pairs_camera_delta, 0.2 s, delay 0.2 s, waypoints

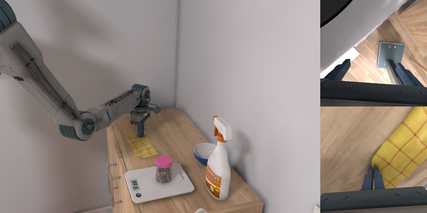R -90 130 1327, -1 91 41, -39 37 -84, 3. L -813 -294 1215, -1 91 41, 89 20 -42, 110. Camera 678, 1 -91 -41

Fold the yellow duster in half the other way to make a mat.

R: position x=+0 y=-15 z=-40 rotation rx=+0.3 ry=-22.0 rz=-9.8 grip=+2 | L: position x=+1 y=+0 z=-1 rotation rx=+0.1 ry=+0.0 rz=+0.0
